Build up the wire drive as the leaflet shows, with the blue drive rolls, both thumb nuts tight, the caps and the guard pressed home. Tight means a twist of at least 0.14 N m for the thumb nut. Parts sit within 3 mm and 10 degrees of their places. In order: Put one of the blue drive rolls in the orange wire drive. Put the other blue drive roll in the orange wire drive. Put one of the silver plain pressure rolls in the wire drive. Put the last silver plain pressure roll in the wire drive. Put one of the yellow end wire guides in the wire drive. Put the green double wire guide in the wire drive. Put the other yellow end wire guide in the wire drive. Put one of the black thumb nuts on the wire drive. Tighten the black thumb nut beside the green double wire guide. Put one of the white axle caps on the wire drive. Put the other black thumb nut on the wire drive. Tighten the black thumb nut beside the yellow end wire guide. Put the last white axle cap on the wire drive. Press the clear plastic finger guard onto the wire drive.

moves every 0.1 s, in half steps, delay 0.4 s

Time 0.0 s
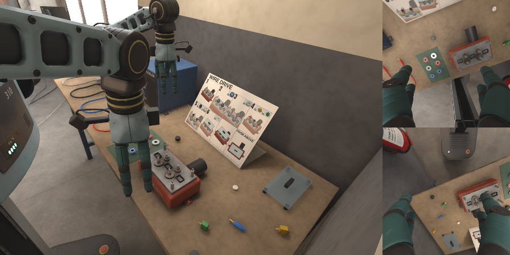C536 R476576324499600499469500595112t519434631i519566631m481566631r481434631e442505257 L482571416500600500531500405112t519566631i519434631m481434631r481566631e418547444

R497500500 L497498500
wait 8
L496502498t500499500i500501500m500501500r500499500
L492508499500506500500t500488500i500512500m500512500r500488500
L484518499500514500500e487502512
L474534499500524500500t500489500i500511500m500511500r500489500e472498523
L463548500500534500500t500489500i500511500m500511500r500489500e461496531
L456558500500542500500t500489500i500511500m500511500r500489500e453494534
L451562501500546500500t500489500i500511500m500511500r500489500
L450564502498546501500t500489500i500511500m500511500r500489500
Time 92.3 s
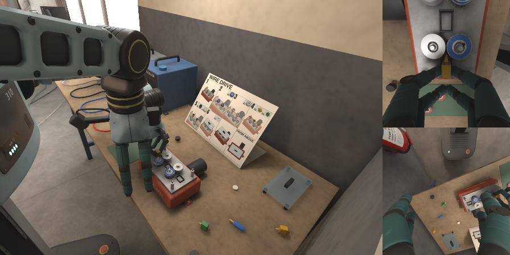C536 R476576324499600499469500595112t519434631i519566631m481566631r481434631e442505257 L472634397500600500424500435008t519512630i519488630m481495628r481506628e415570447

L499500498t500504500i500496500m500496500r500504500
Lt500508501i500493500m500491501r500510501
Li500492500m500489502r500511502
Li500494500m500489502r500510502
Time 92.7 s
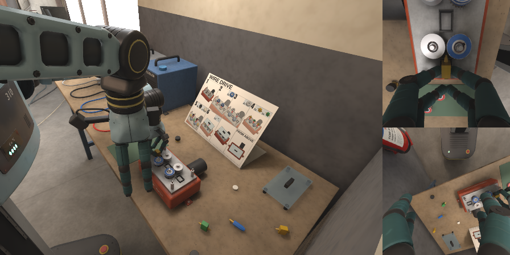C536 R476576324499600499469500595112t519434631i519566631m481566631r481434631e442505257 L472634397500600500424500435010t519513630i519486631m481493628r481507628e415570447

Li500497500m500492502r500507502
Lt500501500r500505501
hold
hold
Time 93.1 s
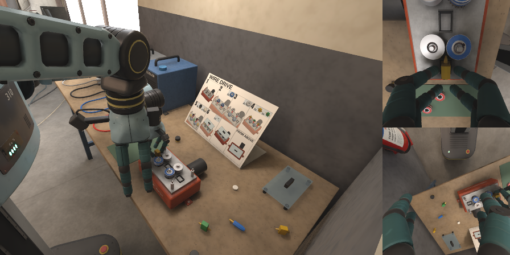C536 R476576324499600499469500595112t519434631i519566631m481566631r481434631e442505256 L472634397500600500424500435026t519521631i519479631m481483629r481517630e415570447

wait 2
L500496500
L500494500
L499488498
L499480498
L497470500
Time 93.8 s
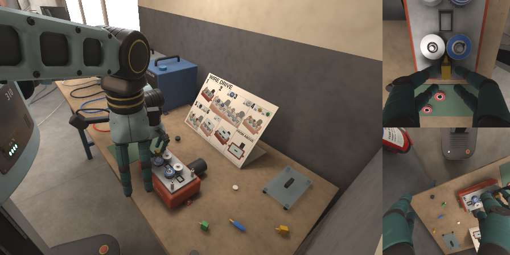C536 R476576324499600499469500595112t519434631i519566631m481566631r481434631e442505257 L472634397500600500424500435028t519522631i519478631m481479631r481522631e415570447

L497462500
L497458500
L498456501
L498456501
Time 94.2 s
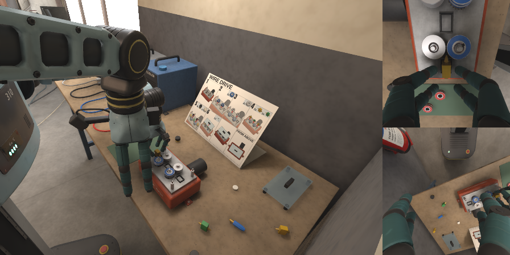C536 R476576324499600499469500595112t519434631i519566631m481566631r481434631e442505257 L472633397500600500424500435028t519522631i519478631m481479631r481522631e416569447

L498466501
L498478501
L497488500
hold
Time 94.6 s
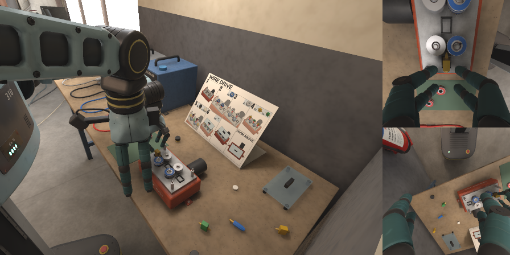C536 R476576324499600499469500595112t519434631i519566631m481566631r481434631e442505257 L472626397500600500424500435028t519522631i519478631m481479631r481522631e415566448

hold
hold
L496494501500494500500
L494486502500488500500
